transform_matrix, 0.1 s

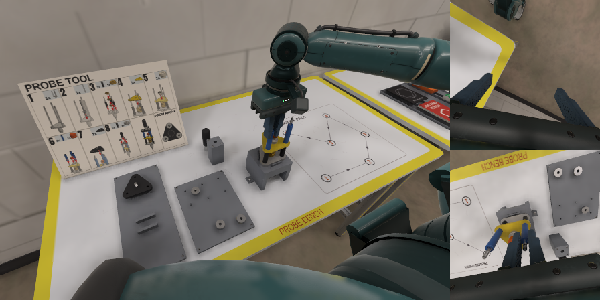R 412 -315 1009, 0 0 -100, 1 100 0, 13. L 278 361 967, 0 -1 -100, -29 96 -1, 110. Base. Head -26 46. Camera 102 -35 1355, 63 -30 -72, -43 -90 0
right matrix: -1.000 0.011 -0.001 0.412 0.011 1.000 -0.002 -0.315 0.001 -0.002 -1.000 1.009; gripper: 0.013
left matrix: -0.957 -0.290 0.000 0.278 -0.290 0.957 -0.005 0.361 0.001 -0.005 -1.000 0.967; gripper: 0.110
base: 0.000 0.000 0.000
head: -0.450 0.798

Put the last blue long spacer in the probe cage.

right matrix: -1.000 0.011 0.000 0.412 0.011 1.000 -0.001 -0.315 0.000 -0.001 -1.000 1.009; gripper: 0.027
